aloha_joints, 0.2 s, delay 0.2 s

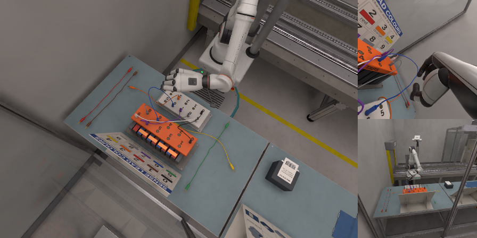R joints -19 4 136 116 -89 -36, 529 -117 212, 13 -69 -71, 62 -50 61, 12, tips 24 43 154, 25 91 156, 9 62 105, -14 57 94, -31 55 84. Torso joints 525. Base. Camera 943 160 1113, -32 -14 -94, -53 85 5
[-0.332, 0.065, 2.380, 2.023, -1.549, -0.634, 0.09, 0.024, 0.043, 0.154, 0.025, 0.091, 0.156, 0.009, 0.062, 0.105, -0.014, 0.057, 0.094, -0.031, 0.055, 0.084, 0.525, 0.000, 0.000, 0.000]

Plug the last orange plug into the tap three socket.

[-0.227, 0.100, 2.351, 2.196, -1.607, -0.268, 0.09, 0.024, 0.043, 0.154, 0.024, 0.091, 0.156, 0.009, 0.062, 0.105, -0.014, 0.058, 0.094, -0.030, 0.055, 0.084, 0.525, 0.000, 0.000, 0.000]
